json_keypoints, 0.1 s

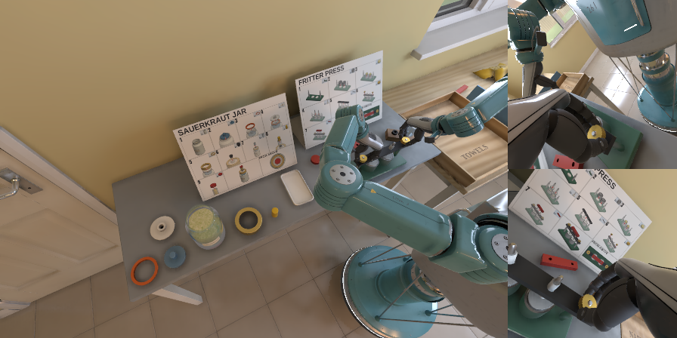R 447 -79 120, 0 0 -100, 98 -19 0, 20, tips 16 29 124, 20 64 125, 3 64 125. L 451 120 119, -1 1 -100, 43 90 0, 19, tips 17 -30 124, 21 -64 125, 3 -64 124. Base. Camera 157 680 846, 50 -21 -84, -43 -90 -4
{"right": {"points": [447.1, -79.2, 239.6, 427.8, -75.7, 119.5, 467.0, -83.2, 119.6], "thumb": [16.0, 28.9, 124.1], "index": [20.5, 64.0, 125.2], "middle": [2.9, 63.7, 124.9]}, "left": {"points": [452.2, 119.3, 238.7, 460.0, 137.7, 118.7, 443.0, 102.2, 118.6], "thumb": [16.8, -29.5, 123.6], "index": [20.6, -63.8, 124.8], "middle": [3.4, -64.1, 124.0]}, "base": [0.0, 0.0, 0.000]}

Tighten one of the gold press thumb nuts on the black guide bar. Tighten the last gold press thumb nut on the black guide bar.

{"right": {"points": [448.5, -80.2, 239.6, 438.5, -74.0, 119.5, 458.3, -89.2, 119.6], "thumb": [16.9, 59.2, 112.1], "index": [19.7, 43.3, 117.3], "middle": [4.1, 53.0, 120.5]}, "left": {"points": [455.2, 117.0, 238.7, 464.4, 124.5, 118.6, 444.7, 109.4, 118.7], "thumb": [14.8, -57.5, 112.6], "index": [19.9, -45.9, 118.0], "middle": [4.0, -56.7, 121.1]}}
